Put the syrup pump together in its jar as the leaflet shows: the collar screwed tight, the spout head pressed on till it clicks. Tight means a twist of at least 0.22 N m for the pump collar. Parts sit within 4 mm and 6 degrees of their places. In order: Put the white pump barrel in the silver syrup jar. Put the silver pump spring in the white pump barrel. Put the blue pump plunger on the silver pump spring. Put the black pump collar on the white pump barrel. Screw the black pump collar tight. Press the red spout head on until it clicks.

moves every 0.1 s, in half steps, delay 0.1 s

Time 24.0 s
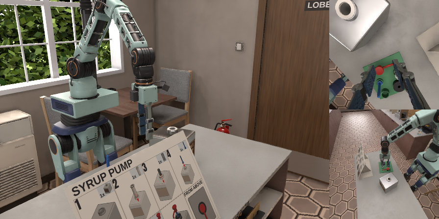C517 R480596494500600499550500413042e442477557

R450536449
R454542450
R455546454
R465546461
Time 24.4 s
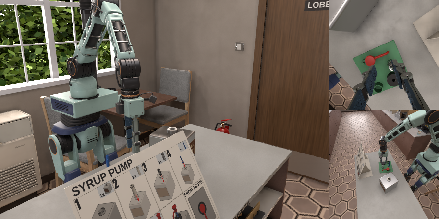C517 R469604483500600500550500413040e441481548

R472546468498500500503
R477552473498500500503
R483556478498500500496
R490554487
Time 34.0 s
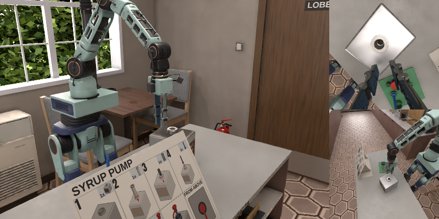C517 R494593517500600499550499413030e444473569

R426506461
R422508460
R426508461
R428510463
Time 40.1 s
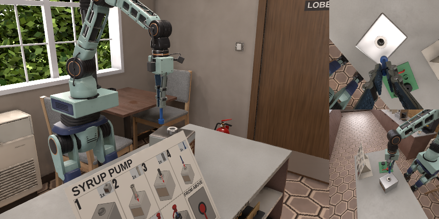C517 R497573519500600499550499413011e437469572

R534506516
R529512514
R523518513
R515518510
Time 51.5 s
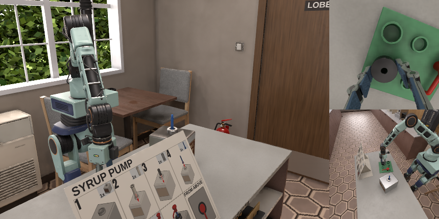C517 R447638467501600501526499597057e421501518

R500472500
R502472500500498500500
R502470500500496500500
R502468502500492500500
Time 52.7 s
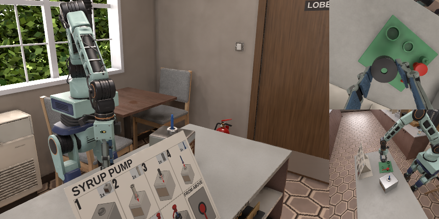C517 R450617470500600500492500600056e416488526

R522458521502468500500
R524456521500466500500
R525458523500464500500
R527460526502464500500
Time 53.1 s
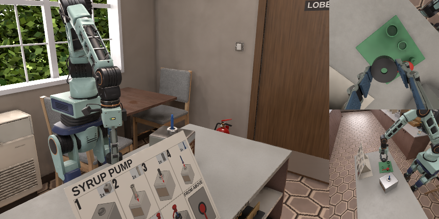C517 R455608475500600501467500595056e414483531

R531460526502462500500
R531462524500462500500
R531462524500462500500
R529464528500464500500
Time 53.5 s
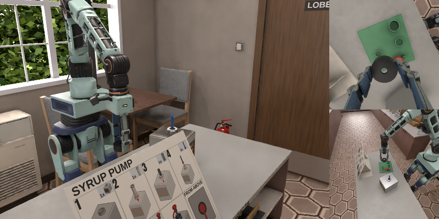C517 R463598481500600501439499579056e414478536

R531464528500462498500
R533464528502462500500
R533466526502462500500
R535468529500462500500
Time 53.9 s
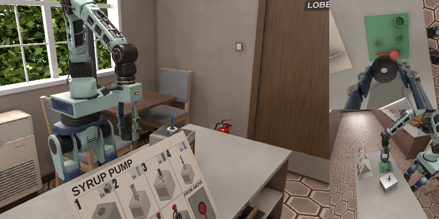C517 R468591487500600501421499562056e414476539

R534468533500462500500
R536468535500462500500
R538470533500462500500
R538474533502462500500
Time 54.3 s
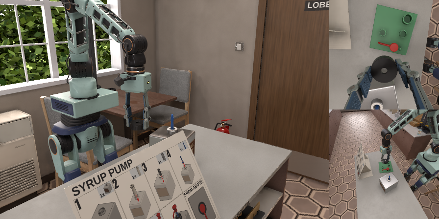C517 R476584494499600500407499536056e414474543

R538478535502464500500
R536480533500464500500
R534482533500464498500
R536486535500464498500
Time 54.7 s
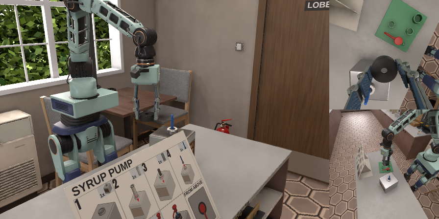C517 R484579501499600500400499509056e416473544

R536490533500466500500
R536492531500468500500
R534496531502468500500
R534498531502468500500
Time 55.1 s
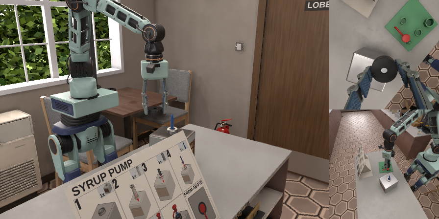C517 R492576508499600500402499483056e418473545

R534500531500470498500
R534500531500472498500
R530500530500472500500
R529498528500474500500
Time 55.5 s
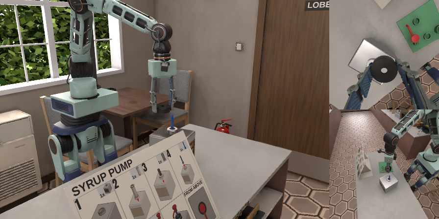C517 R499576515499600501408500460056e422475544

R525498525500476500500
R520498521500480500500
R518504516500488500500
R516510516e509508491
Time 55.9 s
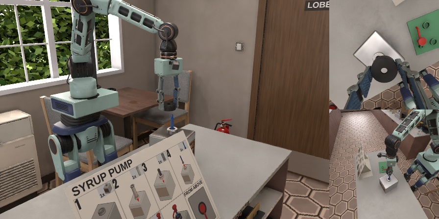C517 R505575521499600500417499444056e425476543

R512516514
R507518509
R503514506500500498500
hold
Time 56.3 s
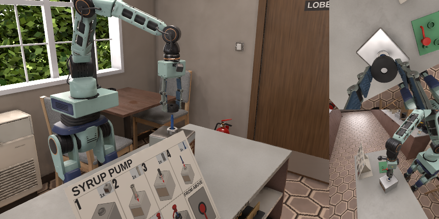C517 R507579524499600500418499443056e427478542

hold
hold
R500504500
R500508498
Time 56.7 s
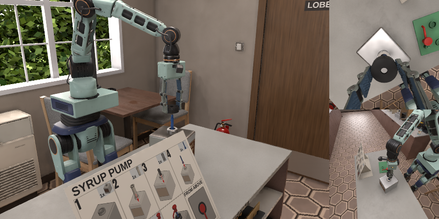C517 R508579524500600500418500443056e427478542

R500512498
R502514500
R502514500
R502516500
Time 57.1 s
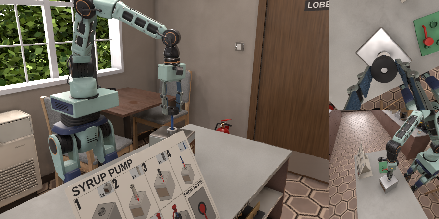C517 R508582524499600500418500443056e427478541

R500518500
R500520500
R500518500
R500518500
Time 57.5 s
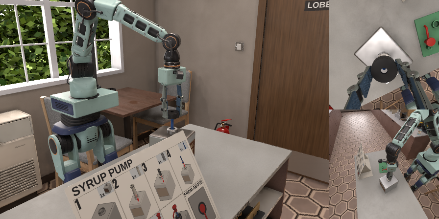C517 R508586524499600500418500443056e428480540

R500520500
R500520500
R500518500
R500518500
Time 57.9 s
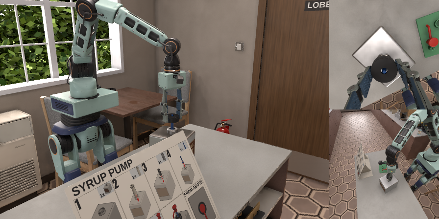C517 R508590524499600500418500443056e430481539

R500518500
R500518498
R500516498
R500516500
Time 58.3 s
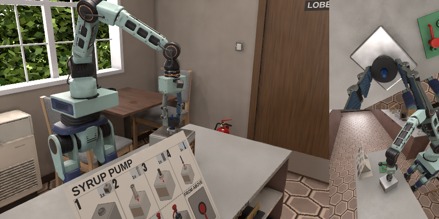C517 R508594524499600500418500443056e431483538

R502512500
R502508500
hold
hold
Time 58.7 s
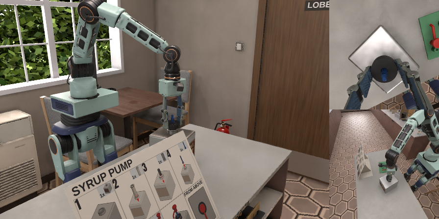C517 R508597524499600500418500443056e432484537

hold
R500502500
R498504500
R498506500
R500506498
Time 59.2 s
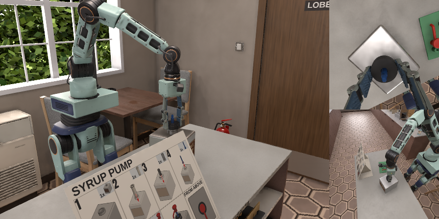C517 R508597524499600500418500443056e432484537

R500506500
R500506500
R500506500
R500506500
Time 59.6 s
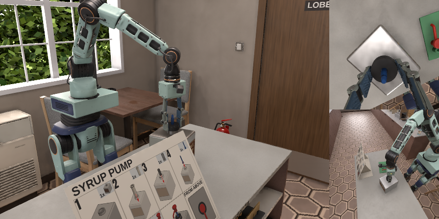C517 R508598523499600500418500443056e432484537

R500506500
hold
R500502500
hold
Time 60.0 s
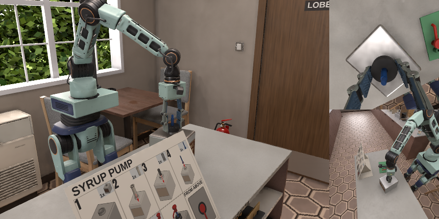C517 R508600523499600500418500443056e433485536

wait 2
R500502500
R500504500
R500506500
R498506500
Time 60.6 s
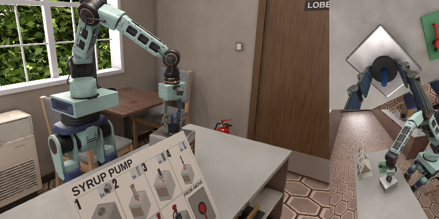C517 R508600523500600501418500443057e432485536

R498506500
R498508500
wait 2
R498510500500514502500
R498510500500534502500
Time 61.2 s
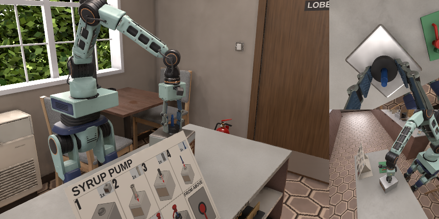C517 R508600524500600500418500443056e433485536

R498510500500556500500
R498510500500572500500
R498508500500578502500
R498508500500582502500
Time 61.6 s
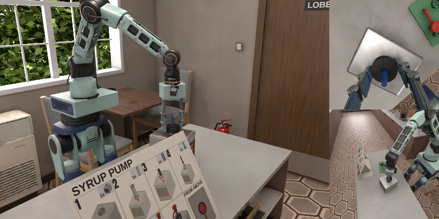C517 R508600523500600500401500485056e435483541

R498508500500582500500
R498508500500580500500
R500508500500580500500
R500508500500582500500
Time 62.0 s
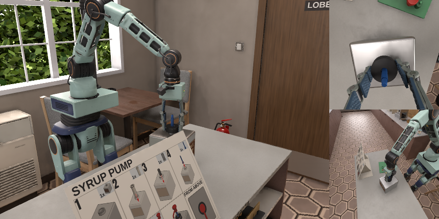C517 R508601523500600501407500537056e437481544

R500508500500582500500
R500508500500582500500
R500508500500582500500
R500508500500578500500
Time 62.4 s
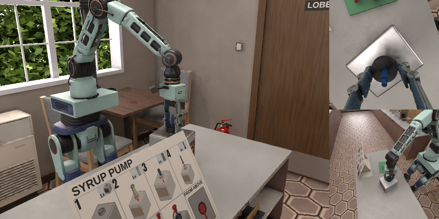C517 R508601523500600501444500583056e440480549

R500508500500562500500
R500506500500544500500
R500506500500524500500
hold
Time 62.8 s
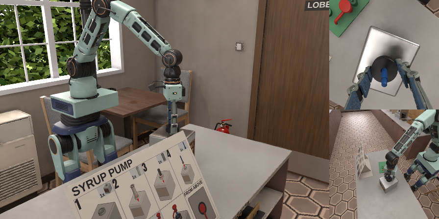C517 R508601523501600500487500599056e442479552

hold
R500508500500516500500
R500508500500536500500
R500508500500564500500
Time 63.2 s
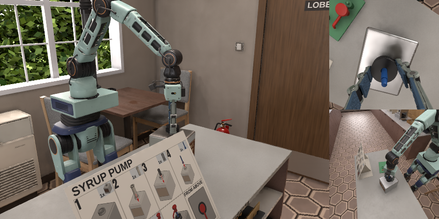C517 R508601523501600500495500600056e443479553

R500508500500586500500
R500508500500596500500
R500508500500596500500
R500508500500598500500
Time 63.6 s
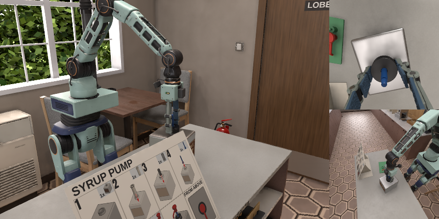C517 R507601523501600500558500581056e446479559

R500508498500598500500
R500506498500598500500
R500506498500600500500
R500506498500600500500
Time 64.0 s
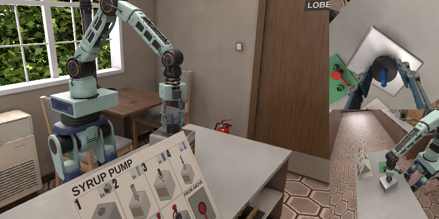C517 R507601523500600500595500531056e449479562

R498506498500600500500
R498506498500600500500
R498506498500598500500
R498506500498598500500
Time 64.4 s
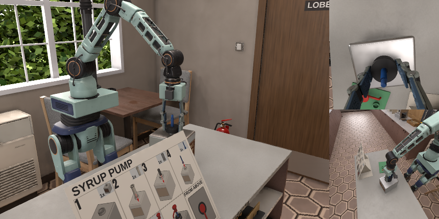C517 R507601523500600500591500459056e452479567

R500506500498596500500
R498506500500600500500
R498506500500600500500
R498506500500598502500
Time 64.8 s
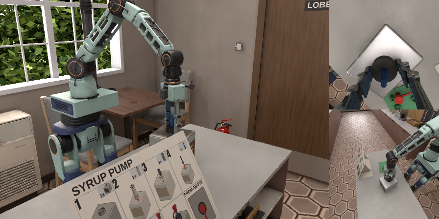C517 R508601524500600500531500405056e456481574

R498504500500594502500
R498504500500574502500
R498504500500548502500
R498504500500524500500
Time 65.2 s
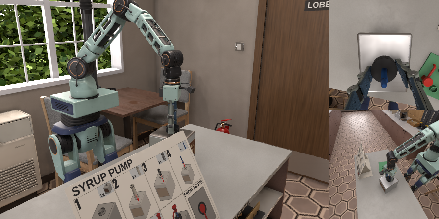C517 R508601524500600500476500403056e458482577

hold
R498504500500502502500
hold
hold
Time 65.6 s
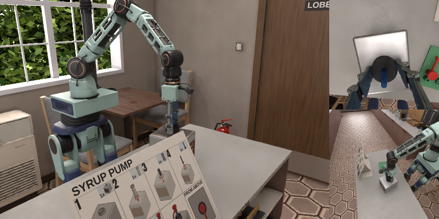C517 R508601524500600500466500406056e459482578

R498504502500500500515
R498504502500500500511
hold
hold
R500500500500498502500
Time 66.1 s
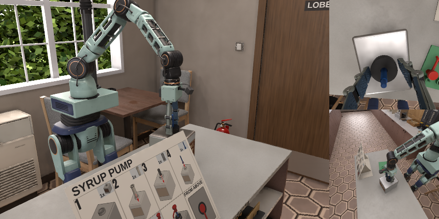C517 R508602524500600500466500406068e459482578

R500500498500484500500
R500500498500466500500
R498498500500436500500
R500500500500408500500
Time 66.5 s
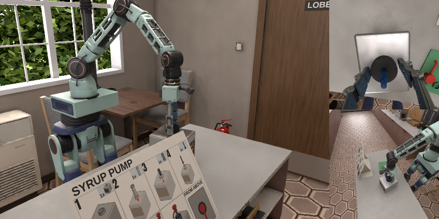C517 R507602524499600500484500401068e458482576

R500500500500396500500
R502500500500394500500
R502500500500394500500
R500500500500394500500
